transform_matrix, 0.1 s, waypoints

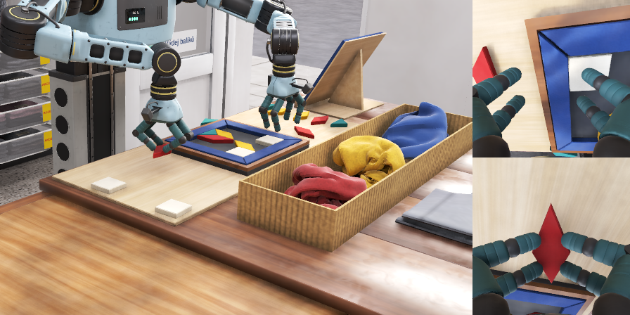R 411 -241 56, 0 0 -100, -96 -27 0, 18, tips 19 -17 109, 19 17 109, -19 17 109, -19 -17 109. L 502 131 69, 0 8 -100, -12 -99 -8, 64, tips 19 40 126, 19 -40 126, -19 -40 126, -19 40 126. Base. Camera 1428 -1368 594, -55 77 -34, 80 60 5
right matrix: 0.272 -0.962 0.002 0.411 -0.962 -0.272 0.002 -0.241 -0.001 -0.003 -1.000 0.056; gripper: 0.018; thumb: 0.019 -0.017 0.109; index: 0.019 0.017 0.109; middle: -0.019 0.017 0.109; ring: -0.019 -0.017 0.109
left matrix: 0.993 -0.116 0.002 0.502 -0.115 -0.990 0.078 0.131 -0.007 -0.078 -0.997 0.069; gripper: 0.064; thumb: 0.019 0.040 0.126; index: 0.019 -0.040 0.126; middle: -0.019 -0.040 0.126; ring: -0.019 0.040 0.126
base: 0.000 0.000 0.000

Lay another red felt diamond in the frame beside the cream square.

right matrix: 0.356 -0.934 0.004 0.441 -0.934 -0.356 0.002 -0.091 0.000 -0.004 -1.000 0.064; gripper: 0.003; thumb: 0.019 -0.013 0.107; index: 0.019 0.009 0.104; middle: -0.019 0.009 0.104; ring: -0.019 -0.010 0.104
left matrix: 0.943 -0.333 0.000 0.503 -0.333 -0.943 0.017 0.219 -0.005 -0.016 -1.000 0.069; gripper: 0.065; middle: -0.019 -0.041 0.126; ring: -0.019 0.041 0.126
